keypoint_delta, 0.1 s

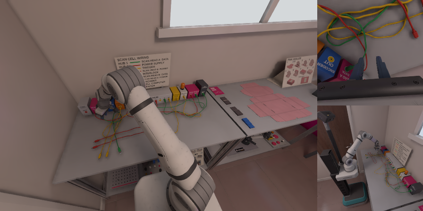R -393 621 530, -34 94 9, -25 0 -97, 28. Base. Camera 727, 0 70 72, 100 0 0

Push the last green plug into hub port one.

R516499490487501482509501479
